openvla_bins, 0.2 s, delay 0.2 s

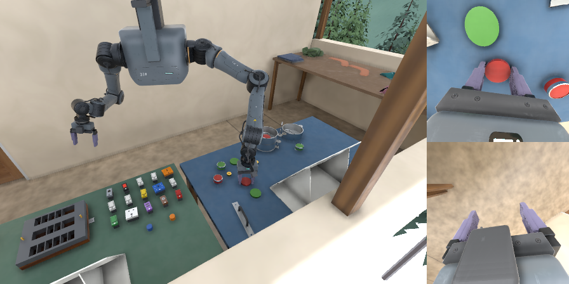R -705 6 1161, -14 89 44, -99 -9 -13, 94. L 168 200 1083, 3 80 60, -100 3 1, 53. Base. Camera 835, -3 -80 -60

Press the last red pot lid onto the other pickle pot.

128 128 128 128 128 128 255 109 115 127 128 136 134 117 128 128 128
